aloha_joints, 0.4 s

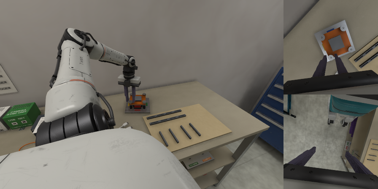R joints 125 30 -89 101 -56 102 -106, 371 -104 1205, 0 0 -100, 0 100 0, 128. L joints 13 109 -51 72 -58 64 18, 252 715 933, 0 -1 -100, 82 -58 0, 33. Torso joints 404. Base. Head 70 33. Camera 101 84 1394, 29 79 -54, 94 -34 0
[0.230, 1.898, -0.884, 1.250, -1.007, 1.120, 0.318, 0.26, 2.189, 0.528, -1.552, 1.754, -0.976, 1.781, -1.844, 1.00, 0.404, 0.000, 0.000, 0.000, 1.220, 0.574]

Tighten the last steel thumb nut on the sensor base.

[0.215, 1.891, -0.886, 1.251, -1.004, 1.100, 0.405, 0.00, 2.189, 0.528, -1.552, 1.754, -0.976, 1.781, -1.844, 1.00, 0.404, 0.000, 0.000, 0.000, 1.219, 0.575]
